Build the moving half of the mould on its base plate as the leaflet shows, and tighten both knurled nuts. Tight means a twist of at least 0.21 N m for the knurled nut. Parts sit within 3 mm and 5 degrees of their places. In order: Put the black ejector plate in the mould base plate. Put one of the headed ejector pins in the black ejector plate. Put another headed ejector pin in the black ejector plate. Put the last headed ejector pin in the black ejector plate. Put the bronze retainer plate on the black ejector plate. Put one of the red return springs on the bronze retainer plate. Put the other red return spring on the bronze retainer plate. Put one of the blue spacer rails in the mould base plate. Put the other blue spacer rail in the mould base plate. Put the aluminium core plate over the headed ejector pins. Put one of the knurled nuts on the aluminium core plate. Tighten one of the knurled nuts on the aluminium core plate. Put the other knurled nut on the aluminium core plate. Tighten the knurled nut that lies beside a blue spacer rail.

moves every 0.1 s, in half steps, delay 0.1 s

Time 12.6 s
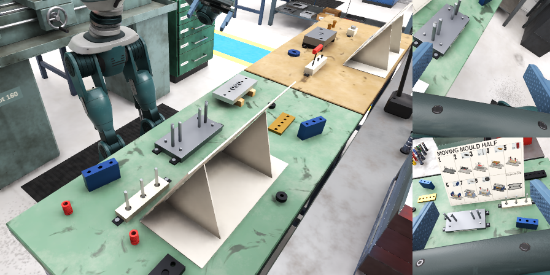C540 R427541450577541450446499416110e332571463 L503590518460548422409480535110e508612615

hold
B501499500
B504495501
B509491503
B514486505
B519482506
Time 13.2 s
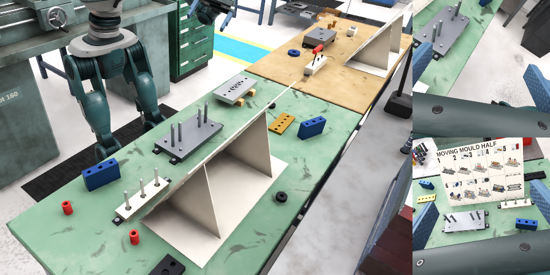C540 R427541447577541451447499415110e333571458 L504590515460548422408480534110e508612611

B522478507
B526474508
B529470509
B532468510
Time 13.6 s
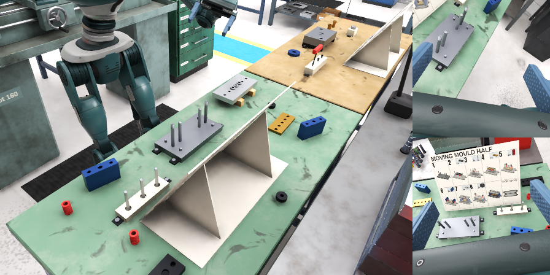C540 R430541433578541452448499414110e336571441 L505590503462548421408480532110e507612598

B534466511
B535465511
B536463511
B537463512
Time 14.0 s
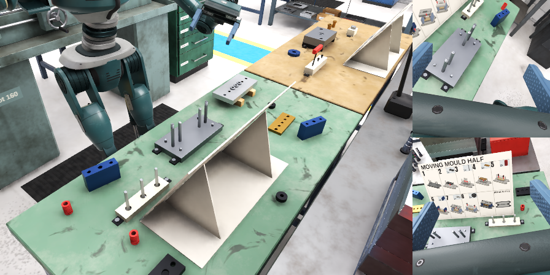C540 R435541413580541455451499413110e341571417 L508590485464548420407480529110e506612580

B538463512
B537463511
B536464511
B534466511
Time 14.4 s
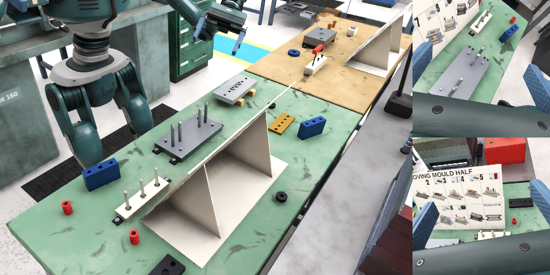C540 R441541391581541458454499411110e347571392 L511590466467548419406480526110e507612561

B531469510
B529471509
B526474508
B522478507
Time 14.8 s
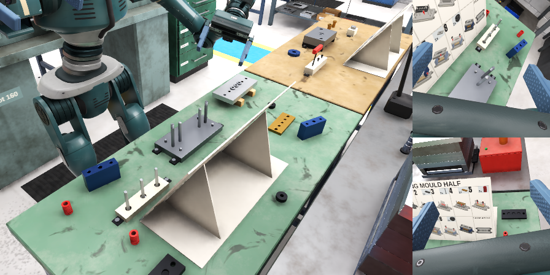C540 R447541373582541460457499410110e352571373 L515590450470548418405480523110e507612546

B517482506
B513486504
B509491503
B505496502
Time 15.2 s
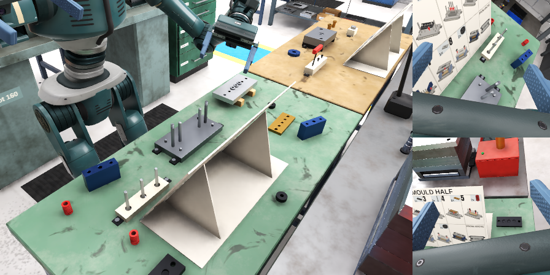C540 R450542364583541462459499409110e355571363 L517590442471548417405480522110e508612538

hold
hold
hold
hold
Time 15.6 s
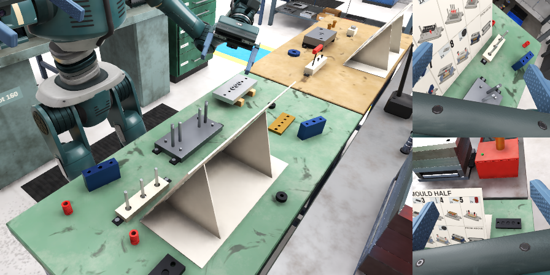C540 R451541363583541462459499409110e355571363 L517590441471548417404480521110e508612538

hold
hold
R500502500500500500466 L502502502500500500466
R499514494 L513512506502500500500
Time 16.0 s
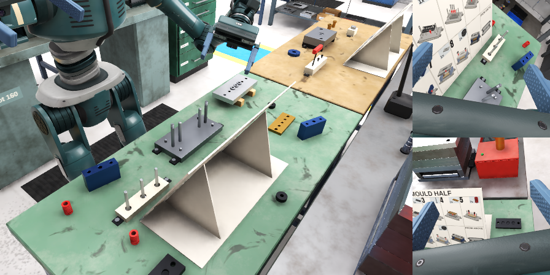C540 R451542363583541462459499409110e355571363 L517590441471548417404480521108e508612538

R498530486502504502500 L526526514506502499500
R496554473503512507500 L541544522515508494500
R493572465506522513500 L552558530524514489500
R490586458512534518500 L558562535530516488500
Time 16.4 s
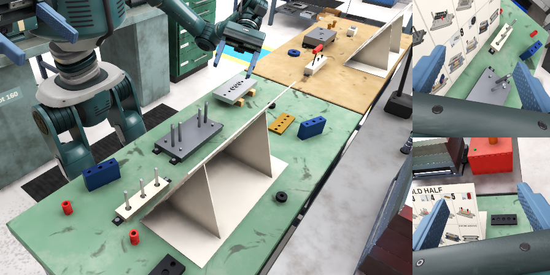C540 R450552358577546456451499413076e355578365 L526599446469558424405481525076e510609540

R488592456515544522500 L556562534532516486500
R490596456519546523500e518486490 L558562535533516484500
R494594457521548521500e547516484 L559562537531516482500
R501594462523548520500e565532485 L559560537531516482500
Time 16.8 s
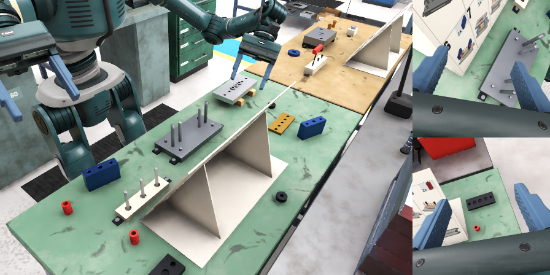C540 R448573349551563442425499433076e358577363 L538612453468577444407485533076e516603539

R507594465526546518500e561522486 L560560535531516480500
R510592469528546516500e554508488 L560560535531516480500
R514592470528546514500e554500488 L559560537531518480500
R524590475527546510500e554498490 L562558535529518478500
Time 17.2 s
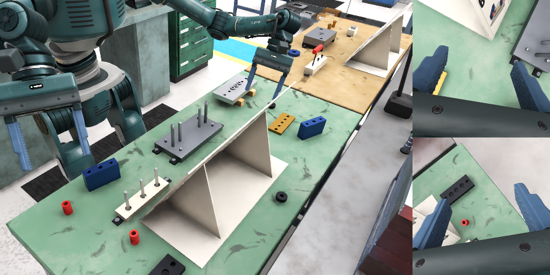C540 R450593341522580444407499463076e371580360 L551625461474591467410490542076e520597535

R527590478529546508500e558500492 L562558535528516476500
R533586479530546504500e557500494 L562556535526516475500
R539584481530546502500e565512499 L562556535526516475500
R547580484531546498500 L564556533524516475500
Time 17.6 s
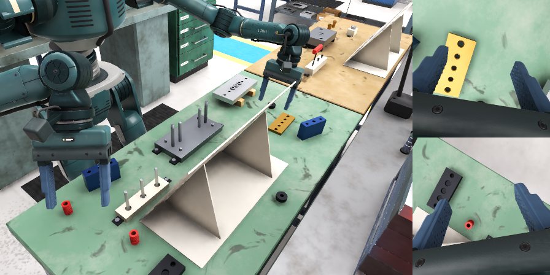C540 R457612337500591458400499498076e384581359 L565638468488599488414496552076e522594531

R552580487531546496500 L562554533522514477500
R556578490529546494500 L551544527514510484500
R560574492529546492500 L536532519507504493500
R564572493528546488500 L519518509503500496500
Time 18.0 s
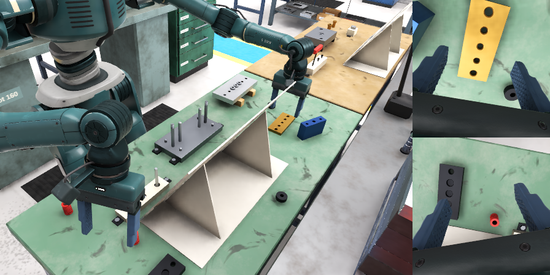C540 R469629334492598481405499532076e401587363 L576648474499600500418499558076e523593527

R566572491526544486500
R564568489520536485500
R560562488514526488500
R546548492507516493500
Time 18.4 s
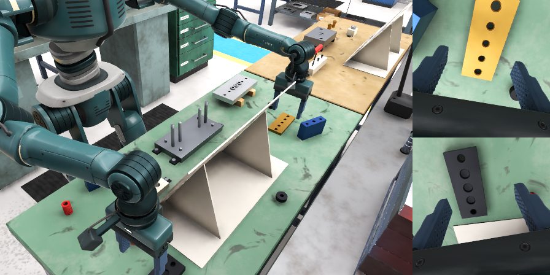C540 R482644332498600499418499557076e417588369 L576648474500600500418500558076e523593527

R531532494503506494500
R515516496
hold
R502500498
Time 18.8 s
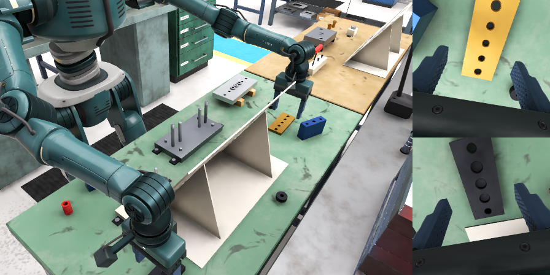C540 R486648331500600500420500559076e423587372 L576648474500600500418500557076e523593527

hold
R502500500
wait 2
R498518500
R496536499
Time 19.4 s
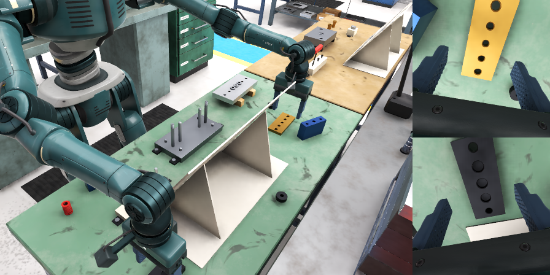C540 R486648331500600500419500559076e423588372 L576648474500600500418500557076e523593527

R496548499
R498548500500498500500
R498540500
R500528500500500500460
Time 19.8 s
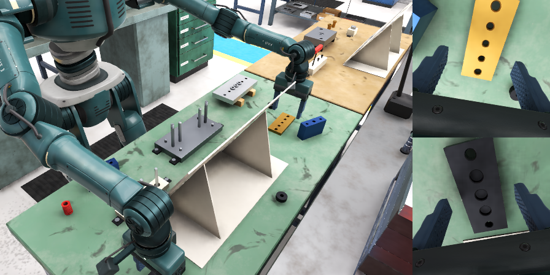C540 R485658331500600500419500559076e426589375 L576648474500600500418500557076e523593527

R500514500
hold
hold
hold
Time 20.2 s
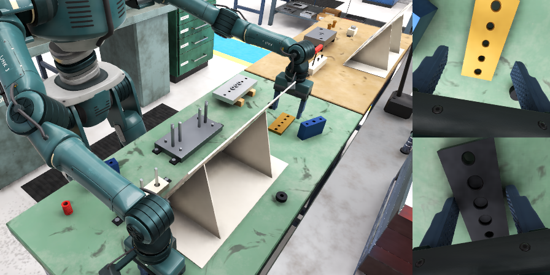C540 R485661331500600500419500559050e427589376 L576648474500600500418500557076e523593527

hold
R498498500
R498478500
R496454501
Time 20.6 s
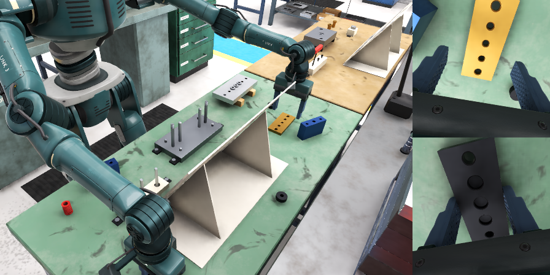C540 R485661331500600500419500559050e425590375 L576648474500600500418500557076e523593527

R486428512498492500500
R468416524500484500500
R450428535500470500500
R446446539500460500500
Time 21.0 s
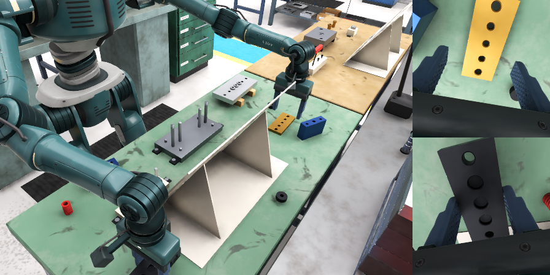C540 R480646335500600500415500552050e411591368 L576648474500600500418500557076e523593527

R454470536502464500500
R468480524502474500500
R484490514500484500500
R495494503500494500500
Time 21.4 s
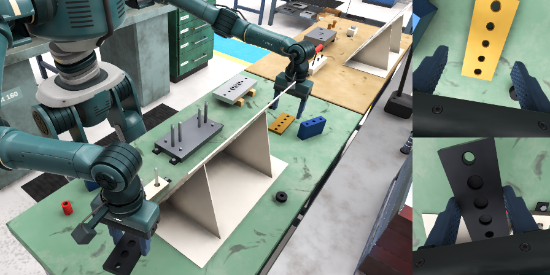C540 R472641341500600500405500531050e401592365 L576648474500600500418500557076e523593527

R500496500
hold
hold
hold
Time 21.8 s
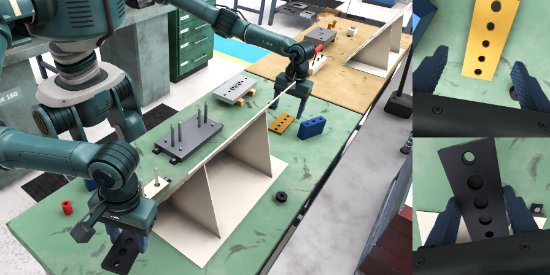C540 R472641341500600500404500529050e401592365 L576648474500600500418500557076e523593527

R491492509500490500500
R477490519500480500500
R461488533500466500500
R453486546500454500500e444506496
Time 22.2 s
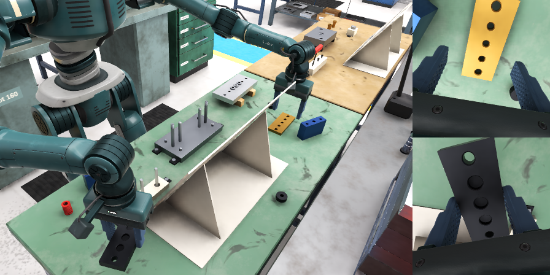C540 R467640345500600500401500515050e395592364 L576648474500600500418500557076e523593527

R457484560500448500500
R470486570500446502500
R485486577500444502500
R501486581500442500500
